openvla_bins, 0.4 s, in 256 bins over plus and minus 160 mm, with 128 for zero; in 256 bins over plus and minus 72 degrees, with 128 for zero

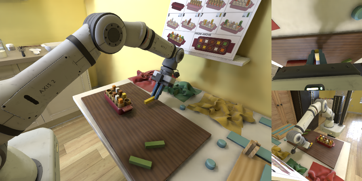R 99 29 643, -39 90 19, 61 41 -68, 14. Camera 404, 1 -86 -51

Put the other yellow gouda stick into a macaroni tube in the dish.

101 84 109 143 177 119 26
